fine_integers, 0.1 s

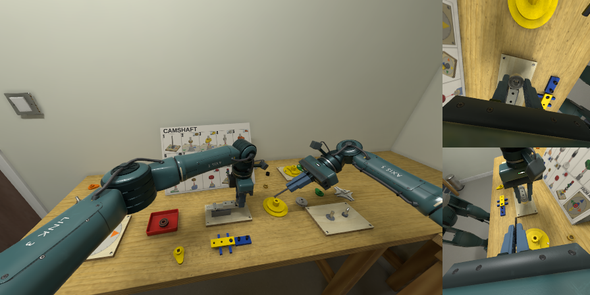R 500 -243 964, -12 81 -58, 99 14 -1, 4. L 516 -76 888, 1 -1 -100, -99 -14 -1, 31. Base. Camera 121 -1 1311, 89 -1 -46, -1 -100 0
50004,-24260,96414,-15122,-17325,-7761,438,51617,-7582,88769,23665,-20644,142,3074,0,0,0

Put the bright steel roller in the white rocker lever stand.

49997,-24242,96433,-15123,-17326,-7761,45,51616,-7533,88608,23674,-20646,99,2339,0,10,3
